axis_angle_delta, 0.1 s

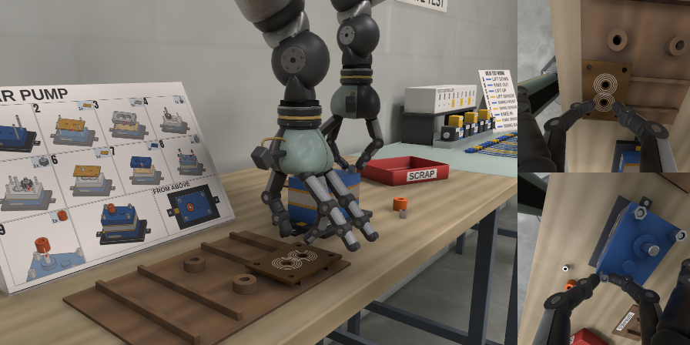R 416 -45 114, 0 0 -100, 87 49 0, 11, tips 0 -14 144, 23 104 128, 0 15 146, -23 103 128. L 343 230 66, 0 0 -100, 100 -1 0, 23, tips 0 21 145, 23 -103 129, 0 -20 146, -23 -103 129. Base. Camera -32 737 287, 65 -73 -21, -75 -66 -1

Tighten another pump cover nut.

right position: -0.1 -0.1 0.0; rotation: -0.32 0.34 0.89 0.3; gripper: 1.4; thumb: 0.0 -0.2 -0.1; index: 0.0 0.0 0.0; middle: 0.0 0.1 -0.1; ring: 0.0 0.0 0.0
left position: 0.0 0.0 0.0; gripper: 2.3; thumb: 0.0 0.0 0.0; index: 0.0 0.0 0.0; middle: 0.0 0.0 0.0; ring: 0.0 -0.1 0.0
base: 0.0 0.0 0.0
